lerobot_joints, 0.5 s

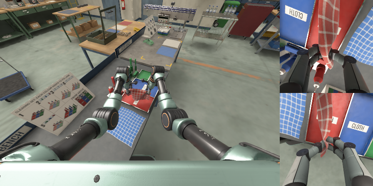R joints 41 -14 59 1 -98 17, 618 -65 155, 2 21 -98, 99 -14 -1, 0, tips 0 -8 144, 12 6 145, -12 7 145. L joints 42 -14 57 -6 -92 0, 641 88 145, 11 -9 -99, -98 14 -12, 0, tips 0 8 145, 12 -7 145, -12 -7 146. Torso joints 860. Base. Head 0 52. Camera 130 0 774, 61 0 -79, 0 -100 0
{"right_j1.pos": 41.0, "right_j2.pos": -14.0, "right_j3.pos": 59.4, "right_j4.pos": 1.4, "right_j5.pos": -97.8, "right_j6.pos": 17.5, "right_grip.pos": 0, "right_thumb_x.pos": 0.0, "right_thumb_y.pos": -7.8, "right_thumb_z.pos": 144.5, "right_index_x.pos": 11.5, "right_index_y.pos": 6.4, "right_index_z.pos": 145.4, "right_middle_x.pos": -11.5, "right_middle_y.pos": 7.0, "right_middle_z.pos": 145.4, "left_j1.pos": 41.8, "left_j2.pos": -14.3, "left_j3.pos": 56.7, "left_j4.pos": -6.4, "left_j5.pos": -92.1, "left_j6.pos": 0.1, "left_grip.pos": 0, "left_thumb_x.pos": 0.0, "left_thumb_y.pos": 8.2, "left_thumb_z.pos": 144.7, "left_index_x.pos": 11.5, "left_index_y.pos": -7.1, "left_index_z.pos": 145.4, "left_middle_x.pos": -11.5, "left_middle_y.pos": -7.0, "left_middle_z.pos": 145.7, "t1.pos": 860.2, "forward.pos": 0.0, "left.pos": 0.0, "turn_left.pos": 0.0, "pan.pos": -0.1, "tilt.pos": 52.0}

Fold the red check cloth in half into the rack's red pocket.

{"right_j1.pos": 42.4, "right_j2.pos": -14.0, "right_j3.pos": 56.8, "right_j4.pos": -1.0, "right_j5.pos": -94.2, "right_j6.pos": 23.4, "right_grip.pos": 0, "right_thumb_x.pos": 0.0, "right_thumb_y.pos": -6.3, "right_thumb_z.pos": 144.1, "right_index_x.pos": 11.5, "right_index_y.pos": 4.6, "right_index_z.pos": 144.2, "right_middle_x.pos": -11.5, "right_middle_y.pos": 4.4, "right_middle_z.pos": 144.3, "left_j1.pos": 42.8, "left_j2.pos": -13.7, "left_j3.pos": 53.3, "left_j4.pos": -3.9, "left_j5.pos": -82.0, "left_j6.pos": -6.7, "left_grip.pos": 0, "left_thumb_x.pos": 0.0, "left_thumb_y.pos": 5.5, "left_thumb_z.pos": 144.3, "left_index_x.pos": 11.5, "left_index_y.pos": -3.8, "left_index_z.pos": 144.0, "left_middle_x.pos": -11.5, "left_middle_y.pos": -4.1, "left_middle_z.pos": 144.6, "t1.pos": 860.2, "forward.pos": 0.2, "left.pos": 0.1, "turn_left.pos": 0.0, "pan.pos": -0.1, "tilt.pos": 52.2}
